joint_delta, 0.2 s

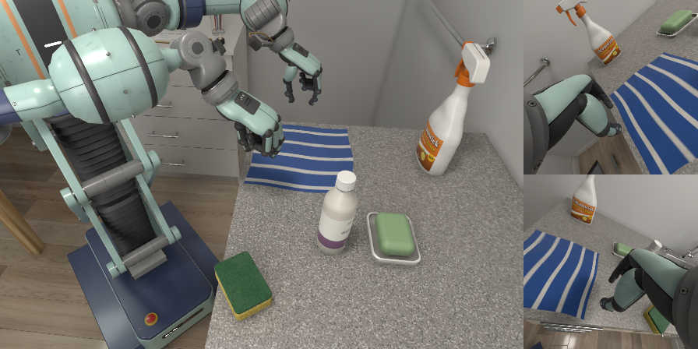R joints 96 -4 -87 80 -113 69 -119, 526 219 118, -7 8 -99, 87 50 -1, 21, tips 15 22 124, 16 72 125, 6 43 74, -10 40 66. L joints -18 81 29 135 54 -94 73, 412 446 89, 0 1 -100, -79 -61 0, 21, tips 15 -21 125, 16 -71 125, 6 -44 74, -10 -41 66. Torso joints 379. Camera 915 -92 531, -56 45 -70, 63 78 0

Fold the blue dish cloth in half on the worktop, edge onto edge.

R468442497381526427378492t500508498i500492498m500500499r500501499 L494534458498486513582492t500492498i501507498m500500499r500500499
